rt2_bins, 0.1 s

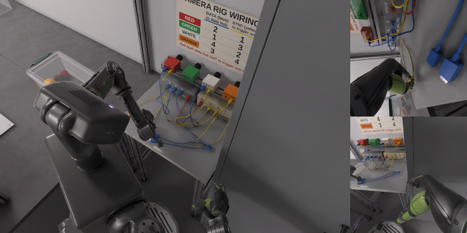R 312 -144 135, -14 61 -78, 98 22 -1, 96, tips 15 -12 123, 21 106 124, 4 106 125, -13 107 122, -28 104 102. L 284 366 26, -34 63 -69, -88 -47 0, 0, tips 16 -38 124, 16 -57 126, 7 -45 63, -10 -42 56, -22 -42 51. Base. Camera 61 -356 1085, 30 50 -81, 85 -53 -1

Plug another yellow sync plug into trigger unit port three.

0 128 128 128 128 128 128 0 128 128 128 128 128 128 128 128 128 128 128 128 128 128 128 128 127 129 128 128 127 254 128 128 128 128 128 128 128 128 128 128 128 128 128 128 128 128 128 128
